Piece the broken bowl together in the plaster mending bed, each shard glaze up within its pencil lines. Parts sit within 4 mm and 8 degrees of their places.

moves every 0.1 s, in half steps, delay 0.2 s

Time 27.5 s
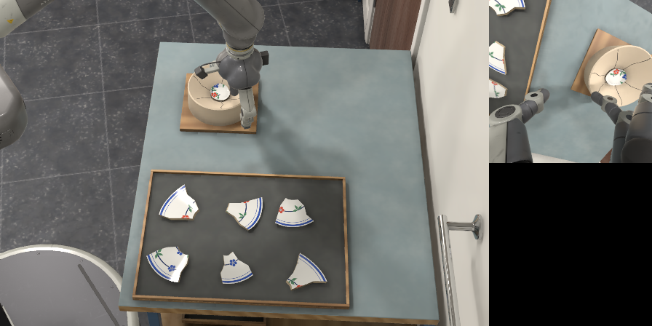C553 R504862554501600501498499600078t500448676i530624657m500549678r470617663e447716527

R548518406502588500500r500505496
R546524404502588500500r500505496
R544524403502588498500r500504496
R543524401502588496500
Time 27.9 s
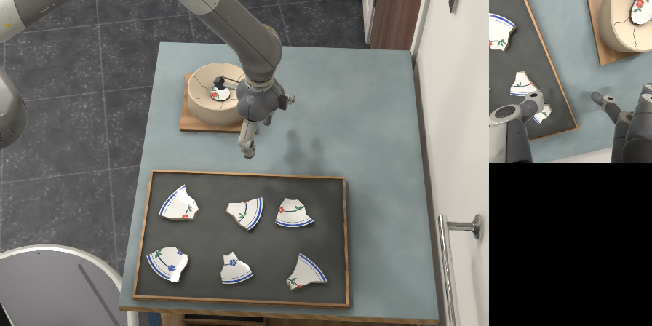C553 R514865535501600502556497583078t500448676i530624657m500549678r470622660e451721521

R544520403502588496500r500503497
R542522405502586496500
R539528415502574496500r500503497
R533536432500556498500r500504496
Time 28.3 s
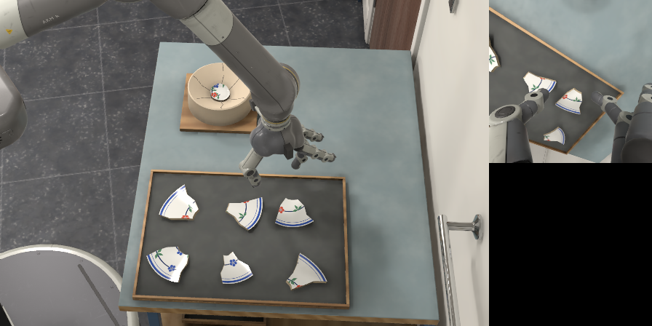C553 R524870513505600501596495528078t500448676i530624657m500549678r470622660e455728516

R521540455500534498500
R510540479500516498500
R503530492e505524508
R500518498e503514508
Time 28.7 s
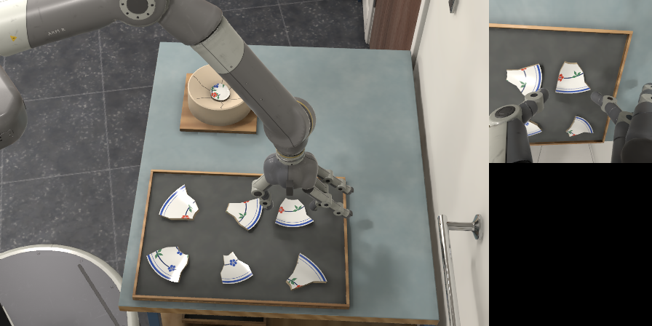C553 R530880499506600500599494489078t500448676i530624657m500549678r470621660e459738513

Re500502502
R500502500
hold
hold
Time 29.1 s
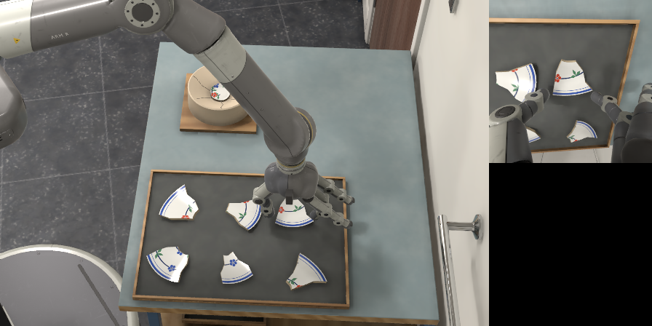C553 R530882499506600500599494490078t500448676i530624657m500549678r470621660e460740514

hold
R500500500
R502504500
R502508502
R504508502498500498500
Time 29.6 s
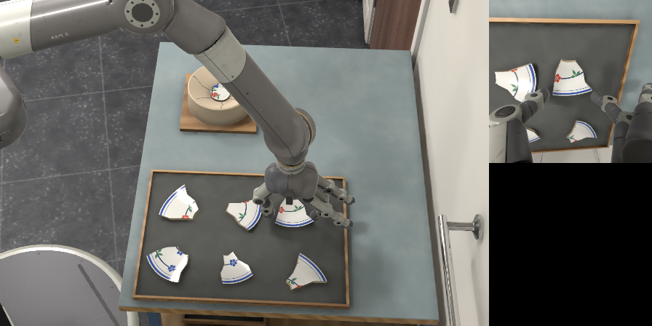C553 R531882499506600500599494490078t500448676i530624657m500549678r470621660e460741514

R504508502
R502508502
R502508500500498500500
R502506498
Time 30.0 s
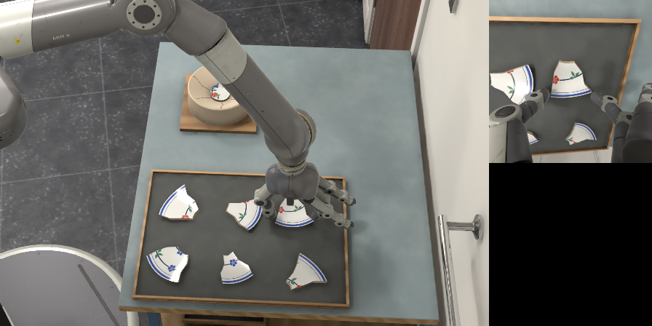C553 R531885499507600499599493490078t500448676i530624657m500549678r470621660e460743515

R500506498
R500506500
R500506500
R498504500
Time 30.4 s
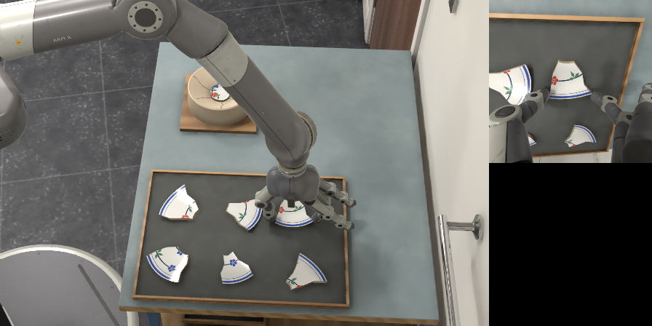C553 R531886499507600499599493491078t500448676i530624657m500549678r470621660e460744514

R498504500
R500500500
hold
hold
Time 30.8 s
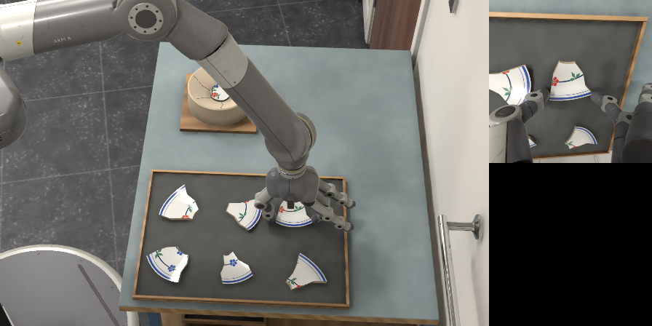C553 R531886499507600499599493491078t500448676i530624657m500549678r470621660e461745514

hold
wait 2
Rt500505500m500495500r500503497
hold
Rm500495500
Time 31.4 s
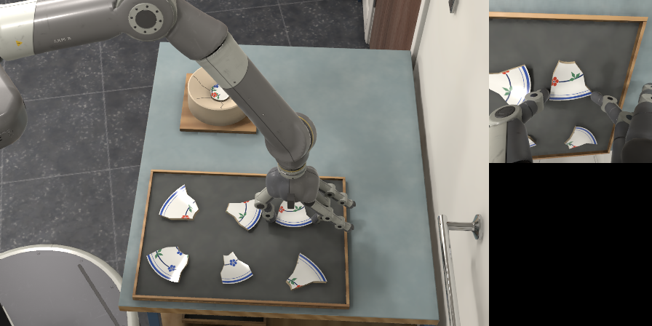C553 R531886499507600499599493491078t500448676i530624657m500549678r470621660e461745514

R500500502t500499500m500495500
Rt500501499m500497499
Rt500506499i500498501m500492499r500502498
Rt500510499i500494505m500486498r500498501
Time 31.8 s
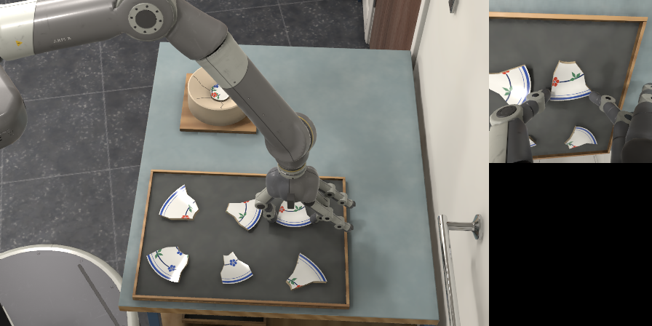C553 R531886499507600499599493491071t500450676i530624657m500545678r470620661e460744514

Rt500511499i500493506m500484497r500494504
Rt500511499i500492506m500483497r500494505
Ri500492506r500496503
R500498498i500492506r500498501
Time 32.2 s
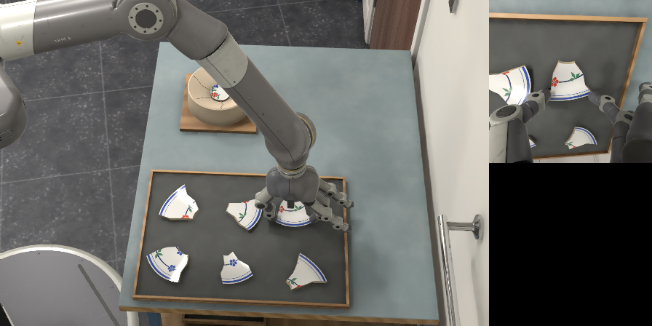C553 R531886499507600499599493491070t500452676i530617663m500545678r470611668e460745514

R500496498i500492505
R500492500i500492505r500497502
R500486500i500492505r500495503
R500482500i500492505
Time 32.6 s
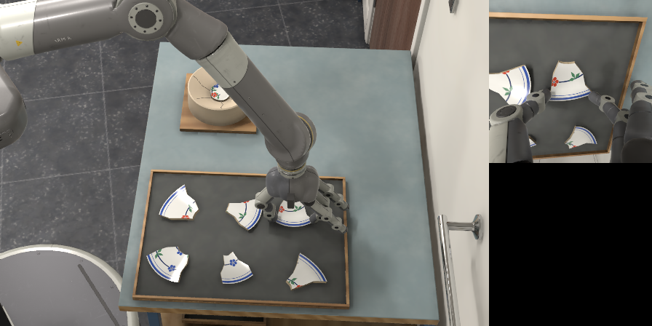C553 R531886499507600499599493491070t500452676i530608670m500545678r470609670e460744514

R500482498
R500484498i500497501r500497501
R500488500
R500492500i500499500r500497502
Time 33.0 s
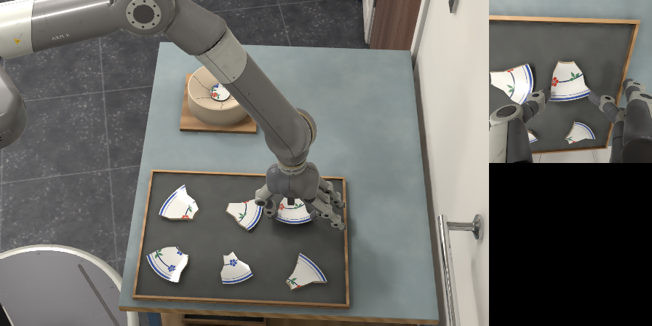C553 R531882499507600499599493491070t500452676i530600675m500545678r470604672e460741514

Ri500497501r500495502
Ri500496502
Ri500496502r500498501
Rr500497501
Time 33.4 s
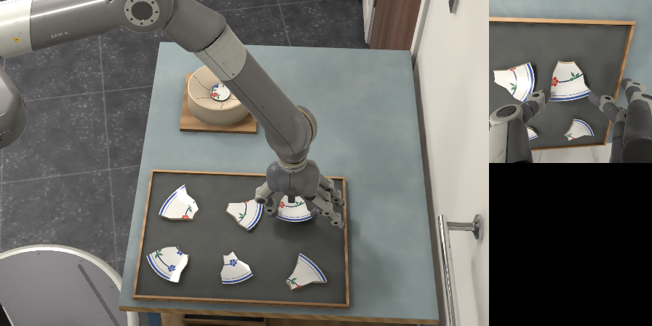C553 R531881499507600499599493491070t500452676i530598675m500545678r470599675e459740514

R498496502
R495486507
R488476517498502500500
R476466537494506499500
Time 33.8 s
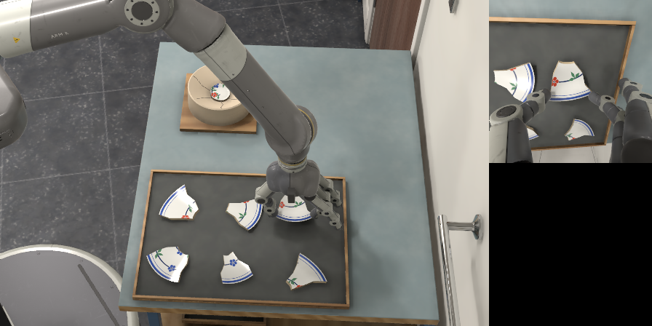C553 R531880499507600499599493491070t500452676i530595677m500545678r470595676e459739515

R462458560488510499500
R450450578484512500500
R443446587482514500500
R441444589480516500500
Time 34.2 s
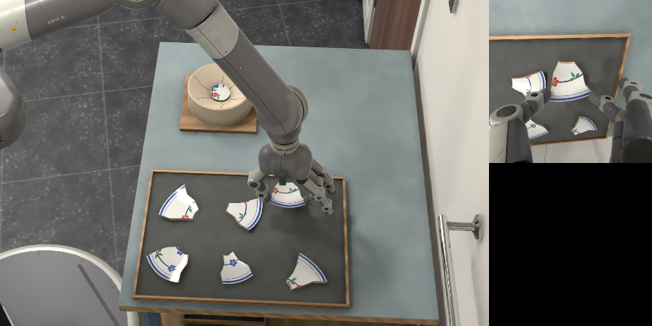C553 R525872509507599493599492486070t500452676i530595677m500545678r470594676e452729531

R439446589478516502500
R436450594478516504500
R434458596478516504500
R434474598476516503500
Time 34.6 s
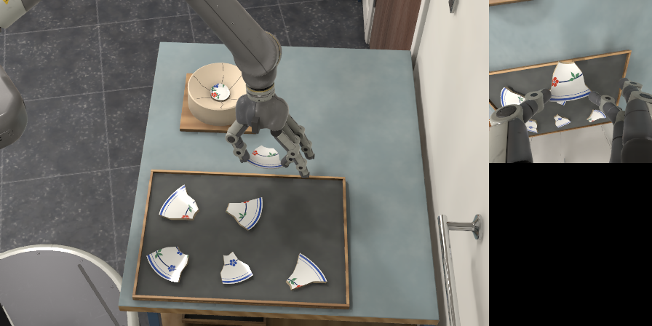C553 R511860528506597478596489475070t500452676i530595677m500545678r470594676e436722556

R432490600476516505500
R433498604477516507500
R435504602477518507500
R437508601479518506500
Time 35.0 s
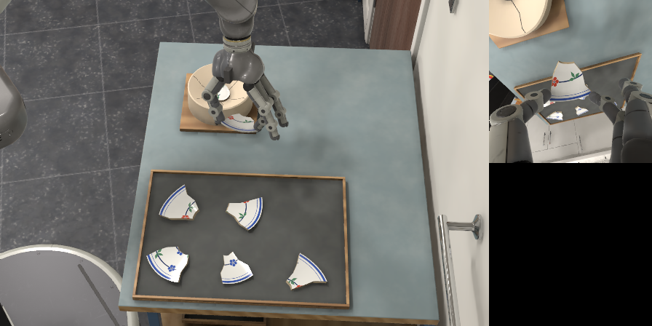C553 R497855549500593462593486465070t500452676i530595677m500545678r470594676e419728576

R444514593481514506500
R455524571485510506500
R469534548490508503500
R485540528e498548514
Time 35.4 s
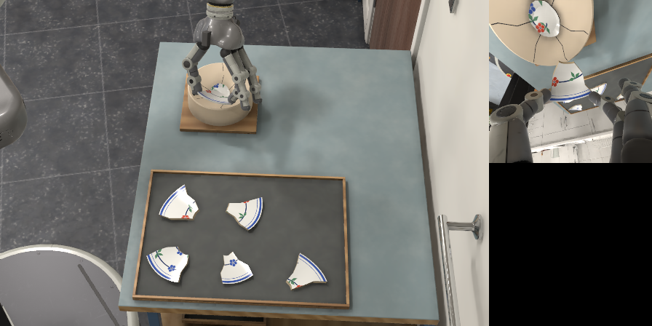C553 R483857570491586449589483457070t500452676i530595677m500545678r470594676e411741587

R495536513498502502500
R500524504
R502512500
hold
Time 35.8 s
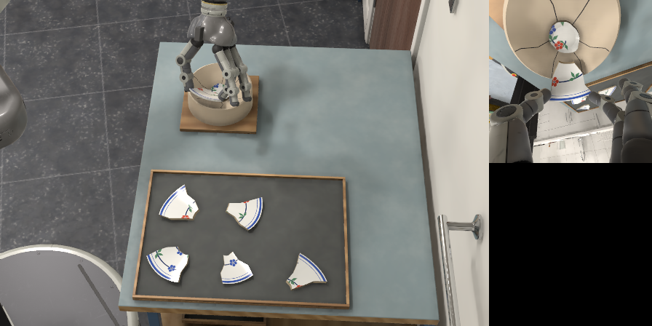C553 R480865575488583446587483455070t500452676i530595677m500545678r470594676e412749589

hold
R500500500
R502502500
R502504498502500498500
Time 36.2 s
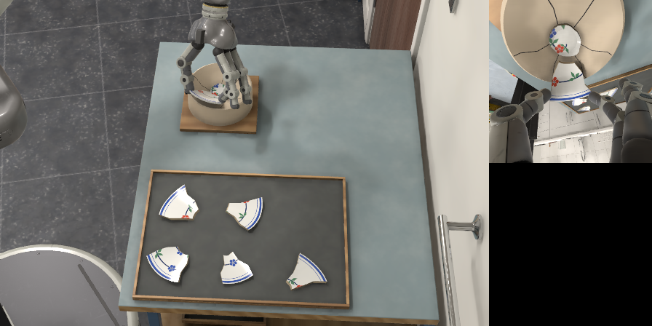C553 R481866575488584446587483454070t500452676i530595677m500545678r470594676e412749588

R502506498
R500508498502500498500
R500508498
R498508498502500500500
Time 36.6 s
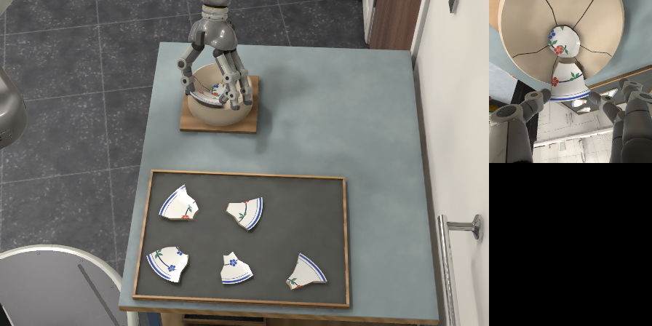C553 R481867575489584447587482454070t500452676i530595677m500545678r470594676e412750589

R498508498
R500506500
R502506502
hold
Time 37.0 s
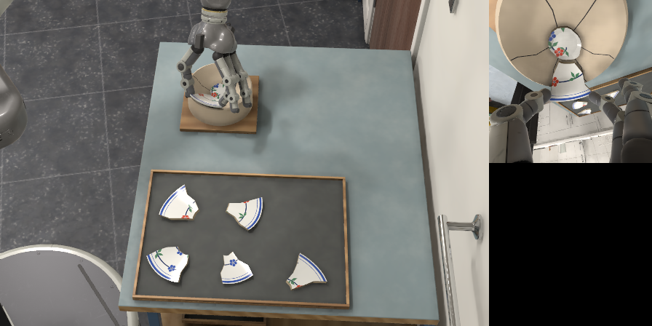C553 R481869575489585448587483454070t500452676i530595677m500545678r470594676e412750589

R500504500
hold
hold
R500500500
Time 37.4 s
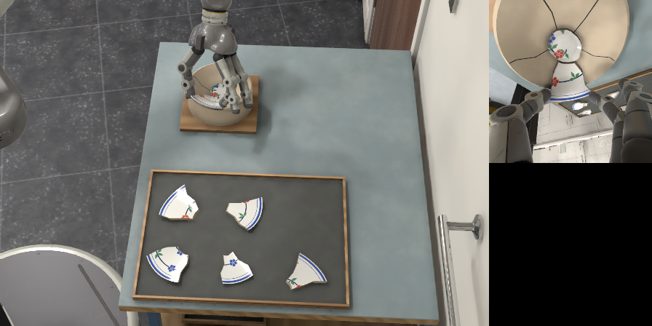C553 R481870575489585448587483454070t500452676i530595677m500545678r470594676e412751589

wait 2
Rt500509499m500485498
Rt500504500m500494499
Rt500499500m500501500
Rt500498500m500502500
Rm500502500
Rt500497501i500504498m500503500r500504498
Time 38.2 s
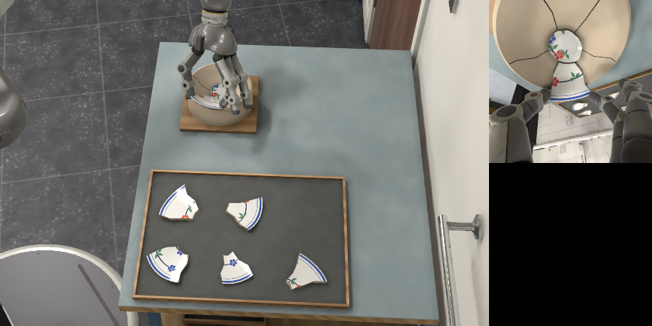C553 R481870575489585448587483454072t500451676i530595677m500546678r470594676e412751589

Rt500492501i500516491m500511500r500515492
R500498500t500490500i500520488r500520489
R500496500i500519488r500520488
R500488500t500496499i500514490r500515489
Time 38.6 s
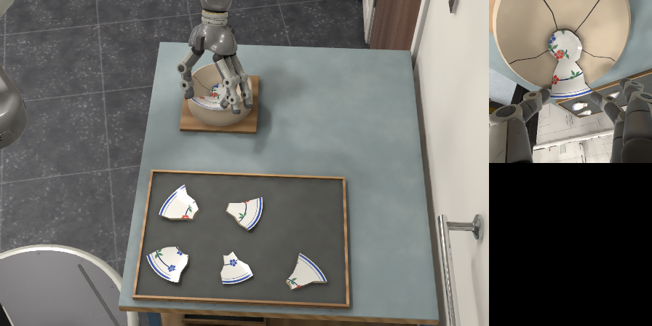C553 R481870575489585448587483454082t500447677i530604672m500552679r470603672e412751589

R500480500t500500499i500510492r500510492
R500470498t500501500i500507494
R500462498
R500466500t500499500r500504496
